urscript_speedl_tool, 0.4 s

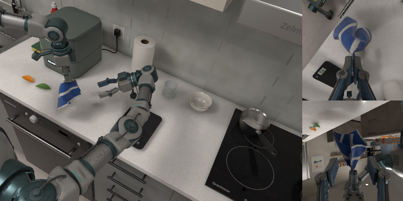R -113 772 793, -92 36 -18, 19 -1 -98, 55. L -242 704 771, 8 100 1, -19 1 98, 2. Base. Camera 931, 10 71 70, 99 -14 0

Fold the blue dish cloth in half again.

speedl(in_tool([0.000, 0.000, 0.000, 0.00, 0.00, 0.00]), a=5) # right
rq_move(108) # right
speedl(in_tool([0.000, 0.000, 0.000, 0.00, 0.00, 0.00]), a=5) # left
rq_move(255) # left
set_base([0.000, 0.000, 0.000])
